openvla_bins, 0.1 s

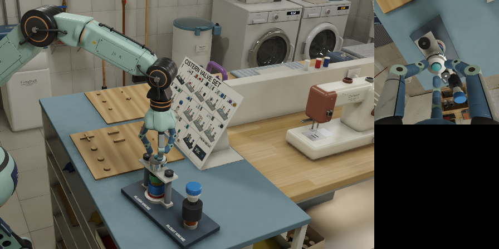R -85 81 1330, -7 87 48, 94 22 -27, 37, tips 0 -27 147, 23 13 147, -23 13 147. Base. Camera 902, 6 -87 -48

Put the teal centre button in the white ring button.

128 122 125 128 128 128 73 128 127 127 129 128 128 128 128 128 128 128 128
